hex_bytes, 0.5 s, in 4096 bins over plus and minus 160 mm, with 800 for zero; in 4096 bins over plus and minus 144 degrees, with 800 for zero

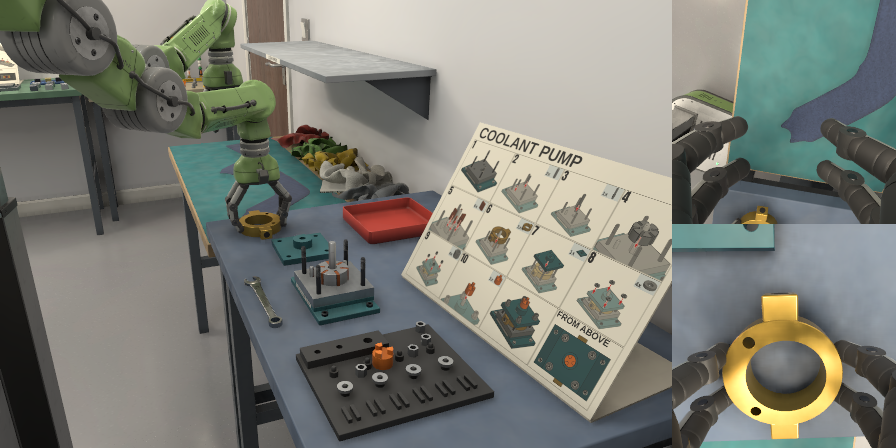R -171 461 1151, 0 100 0, -94 0 -34, 75, tips 19 -46 146, 18 45 147, -18 45 146, -18 -47 147. L -280 311 1434, 0 100 0, 86 0 51, 55, tips 19 35 146, 18 -36 146, -18 -35 147, -18 35 146. Base. Camera 481, 0 38 93, 100 1 0

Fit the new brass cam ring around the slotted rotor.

80880A6E9800800800851800800800800800800800800800800800800800800800800800800910800800800800800800800800800800800800800800800
